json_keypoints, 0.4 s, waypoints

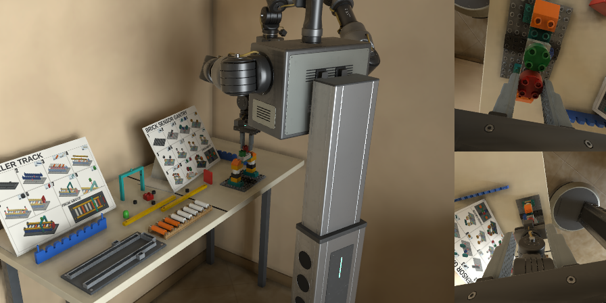R 521 -200 503, 0 0 -100, -91 -41 0, 41. L 495 -78 160, 0 0 -100, 91 41 0, 30. Base. Camera -1031 999 855, 79 -50 -36, -53 -85 2
{"right": {"points": [521.0, -199.7, 622.8, 548.8, -187.5, 502.7, 493.1, -212.4, 502.8]}, "left": {"points": [494.5, -78.0, 279.6, 517.5, -68.1, 159.6, 471.9, -88.6, 159.6]}, "base": [0.0, 0.0, 0.000]}

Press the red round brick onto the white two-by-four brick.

{"right": {"points": [519.9, -199.8, 622.8, 548.1, -187.8, 503.0, 493.1, -212.4, 502.7]}, "left": {"points": [494.0, -77.1, 273.7, 503.5, -73.4, 153.7, 485.0, -81.7, 153.7]}}
